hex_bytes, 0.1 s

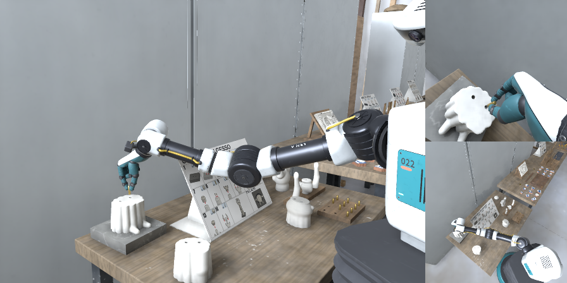R -277 416 1107, 0 100 0, -87 0 49, 0, tips 16 37 124, 17 55 125, 6 45 63, -10 43 56, -22 42 51. Base. Camera 585, 0 22 97, 100 -1 0

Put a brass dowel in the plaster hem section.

7F87F481D7D07F6800FFF800800800800800800800800800800800800800800800800800800
